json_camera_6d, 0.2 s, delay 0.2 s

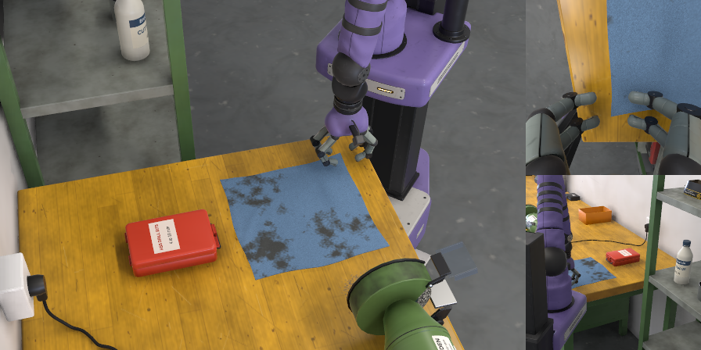R 178 -38 1713, 1 70 71, -97 19 -17, 40, tips 18 -28 130, 18 27 130, -18 27 130, -18 -27 130. Camera 1201, -1 -71 -71
{"arm": {"position": [0.178, -0.038, 1.713], "rotation": [0.257, 0.684, -0.683, -0.966, 0.189, -0.175], "gripper": 0.040, "thumb": [0.018, -0.028, 0.130], "index": [0.018, 0.027, 0.130], "middle": [-0.018, 0.027, 0.130], "ring": [-0.018, -0.027, 0.130]}}

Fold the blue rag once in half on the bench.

{"arm": {"position": [0.177, -0.033, 1.722], "rotation": [0.219, 0.685, -0.695, -0.976, 0.160, -0.149], "gripper": 0.032, "thumb": [0.018, -0.026, 0.131], "index": [0.018, 0.023, 0.130], "middle": [-0.018, 0.023, 0.130], "ring": [-0.018, -0.023, 0.130]}}
